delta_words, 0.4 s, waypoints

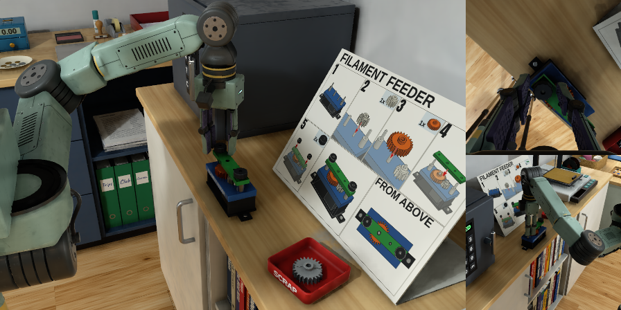R -27 448 823, 0 100 0, 93 0 -36, 37. Base. Camera 1405, 0 50 87, 100 0 0

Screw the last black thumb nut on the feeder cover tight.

R up 16 near 1 tipaway 0 B500500500
